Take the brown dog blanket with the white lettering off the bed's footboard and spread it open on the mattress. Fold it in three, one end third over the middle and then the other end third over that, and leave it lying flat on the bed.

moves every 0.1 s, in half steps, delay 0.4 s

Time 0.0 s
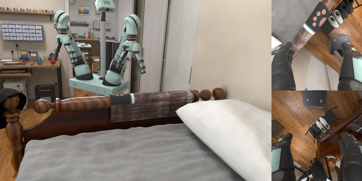C519 R375571617500600500589500454152t500408677i515590678m485590678e346515700 L495572573500600500411500546152t500592677i515409678m485409678e492510662

hold
R500494500 L500494500
R500480500e500482500 L500480500e500482500
R500464500e500464500 L500464500e500464500
R498452501e500454500 L500452500e500454500
R498452501e502456499 L501450502e500456500
R500456500e500458500 L500456500e500458500
R500468500e496460501 L500468500e501458502
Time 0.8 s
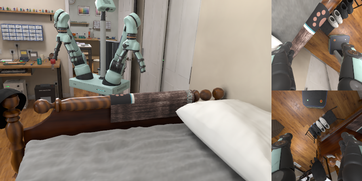C519 R375568617500600500589500454152t500408677i515590678m485590678e346514700 L495569573500600500411500546152t500592677i515409678m485409678e492509661

R500486500e496476501 Le500474500
hold
hold
L500498500
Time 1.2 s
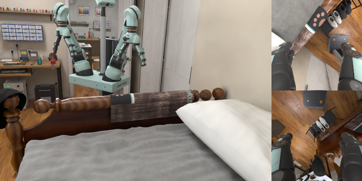C519 R375558617500600500589500454152t500408677i515590678m485590678e346505700 L495559573500600500411500546152t500592677i515409678m485409678e492500661

hold
R501498502500506500500t500501500i500499500m500499500 L501498502t500498500i500502500m500502500
R500500500500536500500t500505500i500495500m500495500 L510502503500498500500t500495500i500505500m500505500
R500500500500566500500t500508500i500492500m500492500 L519506504498494501500t500492500i500508500m500508500
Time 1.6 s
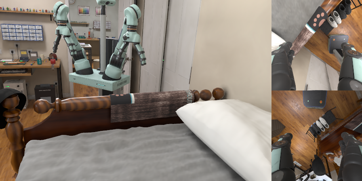C519 R375558617500600500589500454152t500408677i515590678m485590678e345502700 L495559573500600500411500546152t500592677i515409678m485409678e492496662

R501498502500582500500t500510500i500490500m500490500 L538510509496490501500t500490500i500510500m500510500
R501498502500584500500t500510500i500490500m500490500 L554514514496486500500t500489500i500511500m500511500
R500500500500584500500t500509500i500489500m500489500 L571518518494482500500t500491500i500511500m500511500
R500500500500586500500t500507499i500490499m500490499 L584524519492478501500t500493500i500511500m500511500
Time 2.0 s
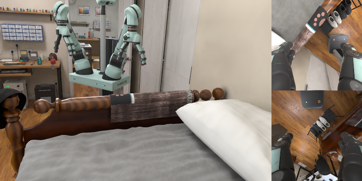C519 R375558617500600500579500439152t500411677i515587679m485587679e346502700 L497559573500600500411500545152t500588677i515413678m485413678e492496662

R500498500500586500500t500506499i500490499m500490499 L591526521492476501500t500495500i500511500m500511500
R501498502500584500500t500506500i500490500m500490500 L592526523492476501500t500494500i500511500m500511500
R502500499499574498500t500507500i500489500m500489500 L592524523491476499500t500493500i500511500m500511500
R511504496497546499500t500508500i500494500m500494500 L597526523491474499500t500492500i500510500m500510500
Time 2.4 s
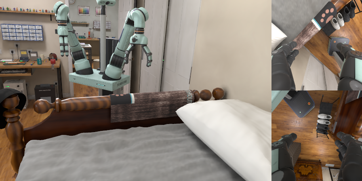C519 R375558617500600500528500404127t500424677i515574679m485574679e348501701 L509562576500600496406501535127t500576677i515427678m485427678e494495666

R524508491497522497500t500508500i500495500m500495500 L599528524492474501500t500492500i500504500m500504500
R549516483493514492500t500509500i500495500m500495500 L602528525492474501500t500492500i500503500m500503500
R569522474489516489500t500503500i500499500m500499500 L603528523491474499500t500497500i500501500m500501500
R585528470487520488500t500505500i500492500m500492500 L601528524491472499500t500495500i500508500m500508500
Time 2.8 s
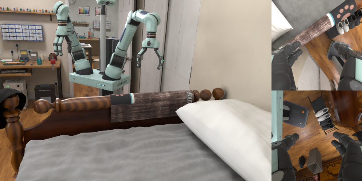C519 R376558617501600500472500404107t500431677i515561678m485561678e350500702 L529568581500600490401502517106t500569677i515440678m485440678e498495671

R594532466486522486500t500498500i500498500m500498500e514508486 L601528524491472499500t500501500i500501500m500501500
R600532464484524485500t500502500i500499500m500499500 L601530524491474499500t500498500
R598532465484524485500t500502500i500499500m500499500 L597528523491476499500t500498500
R598532465483524483500t500512500i500492500m500492500 L587524520491478499500t500497500
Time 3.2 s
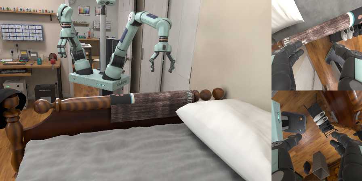C519 R387561613506600494460497408095t500439677i515557678m485557678e353500701 L551574586502599484400502497095t500561677i515444678m485444678e501496671

R600532464483524483500t500501500i500501500m500501500 L571520518493480498500
R600532464484524485500t500500499 L547512512496486500500
R598532465484524485500t500497500 L526506507497492499500
R598532465483524483500t500499500 L512502504
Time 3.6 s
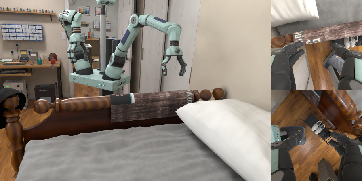C519 R408568605513597482444492418090t500441677i515554678m485554678e358502697 L572580591505598479402500478092t500559677i515445678m485445678e505499667

R598532465483524483500
R598532465484524485500 L500500500
R602534463484524485500
R602534463484524485500
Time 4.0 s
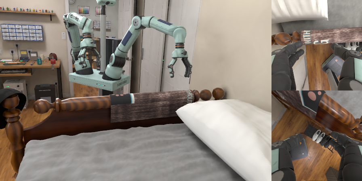C519 R430575597519593468429491430089t500443676i515555678m485555678e367504694 L581583593507597477405500469090t500558677i515445678m485445678e508502665

R600532464484524485500
R600532464484526485500e584538491 L498498501
R596532466484524485500
R587530469484522487500
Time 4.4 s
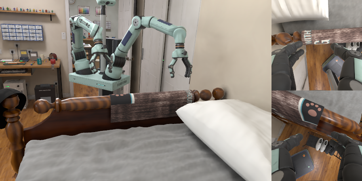C519 R451582589522587455417493445089t500443677i515555678m485555678e380508691 L582583593508597477405500470090t500558677i515445678m485445678e508502665

R573522472485518489500
R551514483489512494500
R528508489492506497500
R511504496
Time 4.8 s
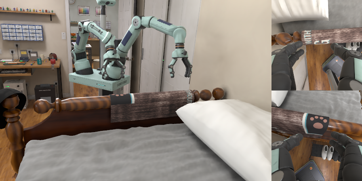C519 R471589582522579443408498462089t500443677i515555678m485555678e398516688 L581583593508597477405500470090t500558677i515445678m485445678e508502665

hold
hold
R501508491 L499510498
R502518482 L499524492
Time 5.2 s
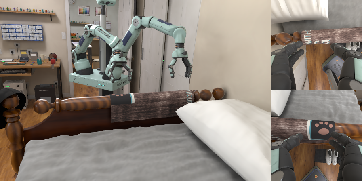C519 R481592578520575436405500469089t500443677i515555678m485555678e410523689 L581583593508597477405500470090t500558677i515445678m485445678e508502665

R505534468500502500500 L498544484
R508546459 L498560477500502500500
R508550459500502500500 L498562479
R507542463 L497554482
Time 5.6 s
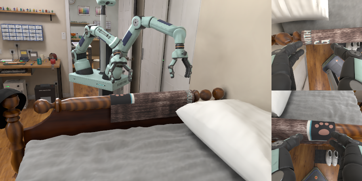C519 R481593577520574436405500469090t500443677i515555678m485555678e411524688 L581584593508597477405500470090t500558677i515445678m485445678e508502664

R505528473 L498538488
R504518481 L499526492
R503514486 L500522496
R504516488 L500520496
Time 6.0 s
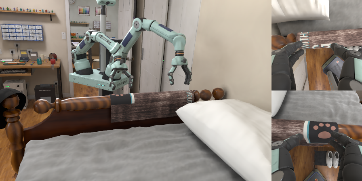C519 R483602569519575436404500471089t500443677i515555678m485555678e414534682 L581596588507597477404500470090t500558677i515445678m485445678e510505660

R504514488 L500518496
R502512489 L499516496
R502508493 L499510498
hold
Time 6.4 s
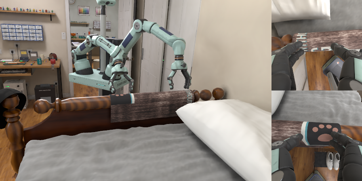C519 R484607565519574436404500471090t500443677i515555678m485555678e416542679 L581603586507597477404500470090t500558677i515445678m485445678e511507657

L500502500
Lt500499500
Lt500499499
Rt500502500i500498500m500498500 Li500501500m500501500
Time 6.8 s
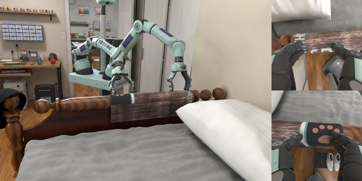C519 R485609563520574436404500470090t500443677i515555678m485555678e417546677 L581605586508597477404500470090t500558677i515445678m485445678e512508656

R502500499t500505500i500495500m500495500 L497502499t500496500i500505500m500505500
R504500500 Lt500495500
Rt500505500i500495500m500495500 L495502498t500495500
R504500500t500505500i500495500m500495500 L495502498t500495500i500505500m500505500
R504500500t500505500i500495500m500495500 L493500498t500495500i500505500m500505500
R504502500t500505500i500495500m500495500 L493502498t500495500i500505500m500505500
R504502500t500505500i500495500m500495500 L495502498t500495500i500505500m500505500
